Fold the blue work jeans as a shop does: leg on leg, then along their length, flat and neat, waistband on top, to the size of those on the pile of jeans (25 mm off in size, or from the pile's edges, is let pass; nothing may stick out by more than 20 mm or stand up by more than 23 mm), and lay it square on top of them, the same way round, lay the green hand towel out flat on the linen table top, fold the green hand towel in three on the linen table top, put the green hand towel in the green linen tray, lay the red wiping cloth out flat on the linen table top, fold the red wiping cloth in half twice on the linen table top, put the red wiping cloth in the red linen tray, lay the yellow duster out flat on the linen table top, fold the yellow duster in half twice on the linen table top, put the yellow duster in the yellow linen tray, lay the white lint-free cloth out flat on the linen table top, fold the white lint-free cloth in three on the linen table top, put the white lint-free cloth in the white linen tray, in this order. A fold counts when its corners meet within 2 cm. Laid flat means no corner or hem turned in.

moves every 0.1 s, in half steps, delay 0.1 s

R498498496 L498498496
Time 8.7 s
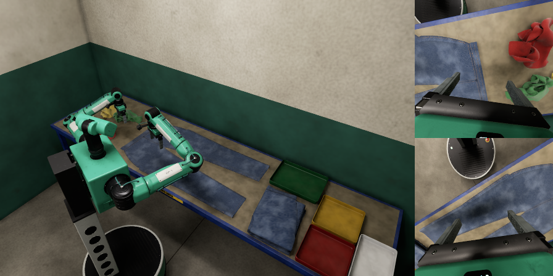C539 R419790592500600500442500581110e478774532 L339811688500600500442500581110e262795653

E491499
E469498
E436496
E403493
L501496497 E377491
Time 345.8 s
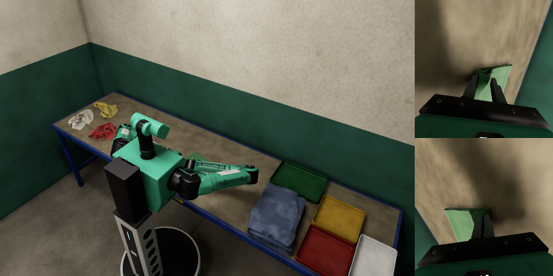C539 R491863585534588533437548439003e559805537 L453862626548574547553433552031e351813652

L504496502
L503496501
hold
hold
L501498502493500507505
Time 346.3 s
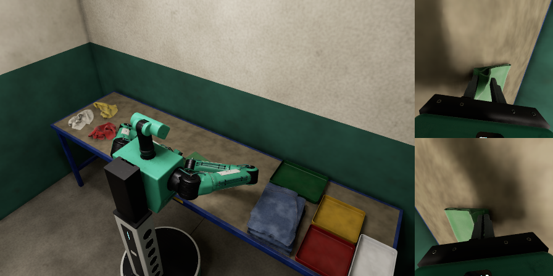C539 R491863585534588533437548439003e559805537 L455861626548574547553433552030e352813652

L502500503484500516510
L505500504482500520500
L507500503480500521500
L504500502480500521500
L502502499480500521500
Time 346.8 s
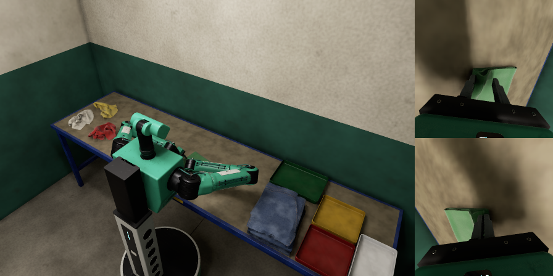C539 R491863585534588533437548439003e559805537 L456861628536587535562450561040e355809654

L502502499482500520500
L503504501481500518500
L501504502479500519500
L500504500480500521500
L501502497480500521500e527488508
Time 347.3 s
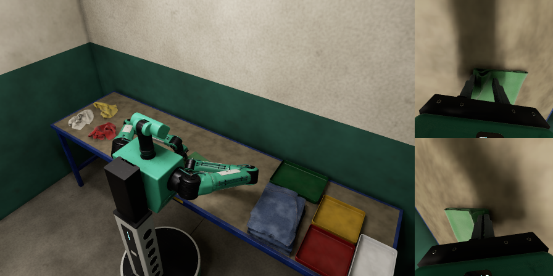C539 R491863585534588533437548439003e559805537 L456863628519597518569474568040e361806656

L502500499483500517494
L499500498489500512500
L498500497496500505491
L497500495
L497500495502500499495
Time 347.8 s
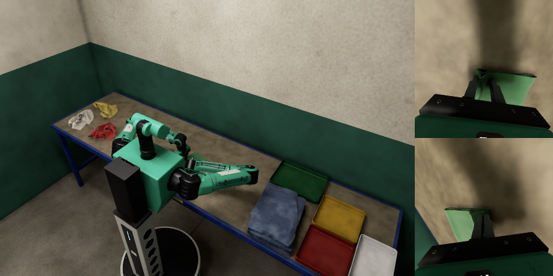C539 R491863585534588533437548439003e559805537 L456864628508599507571489570028e366804657

L497498495
L498498497500500500494
L498500497
L495500496500500500494
hold
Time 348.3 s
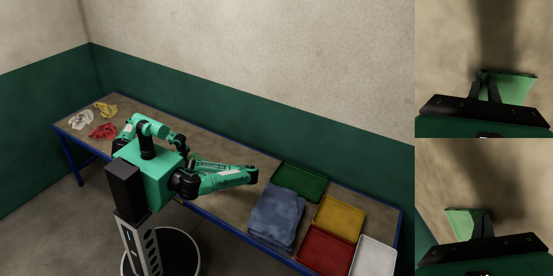C539 R491863585534588533437548439003e559805537 L455864627508599508571489570012e365804657

L498500497500500500496
L497500495
L497500495500500500495
L497500495500500500495
hold
